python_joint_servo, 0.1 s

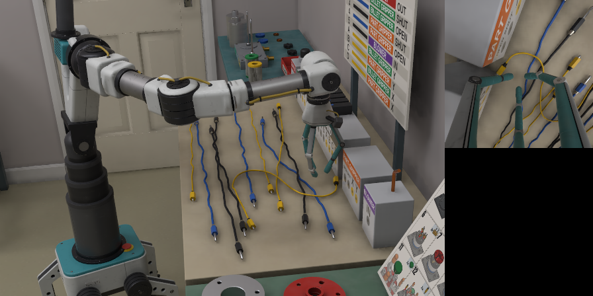R joints 96 76 -82 63 -94 95 10, 535 -628 52, 0 0 -100, -91 41 0, 30, tips 0 -21 200, 18 11 200, -18 11 199. Torso joints 250. Base. Camera -251 -1905 877, 33 83 -45, 91 -40 -6
arm.servo_j([1.675, 1.335, -1.440, 1.096, -1.634, 1.654, 0.175])
arm.gripper.move(0.030)
arm.move_thumb(0.000, -0.021, 0.200)
arm.move_index(0.018, 0.011, 0.200)
arm.move_middle(-0.018, 0.011, 0.199)
torso.move(0.250)
base.move(0.000, 0.000, 0.000)

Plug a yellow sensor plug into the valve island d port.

arm.servo_j([1.668, 1.278, -1.440, 1.009, -1.640, 1.642, 0.184])
arm.move_thumb(0.000, -0.022, 0.199)
arm.move_index(0.018, 0.010, 0.199)
arm.move_middle(-0.019, 0.010, 0.199)
